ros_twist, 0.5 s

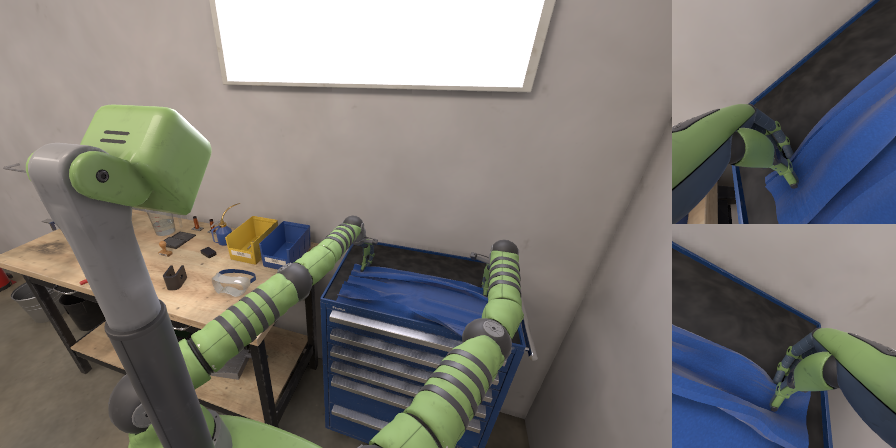R 873 -489 976, -8 2 -100, 98 -17 -8, 14, tips 15 23 147, 24 55 144, 6 51 144. L 877 -16 976, -8 2 -100, -98 17 8, 18, tips 15 -22 147, 23 -58 143, 6 -53 144. Camera -174 -262 1761, 83 29 -48, 33 -94 -1

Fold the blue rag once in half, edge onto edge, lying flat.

right_twist: {linear: {x: 0.000, y: 0.000, z: 0.000}, angular: {x: 0.00, y: 0.00, z: 0.00}}
right_gripper: {position: 0.005}
right_thumb: {thumb_x: -0.001, thumb_y: -0.006, thumb_z: 0.000}
right_index: {index_x: 0.000, index_y: -0.016, index_z: 0.000}
right_middle: {middle_x: 0.000, middle_y: -0.016, middle_z: 0.000}
left_twist: {linear: {x: 0.000, y: 0.000, z: 0.000}, angular: {x: 0.00, y: 0.00, z: 0.00}}
left_gripper: {position: 0.009}
left_thumb: {thumb_x: 0.000, thumb_y: 0.000, thumb_z: 0.000}
left_index: {index_x: 0.000, index_y: 0.014, index_z: 0.000}
left_middle: {middle_x: 0.000, middle_y: 0.013, middle_z: 0.000}
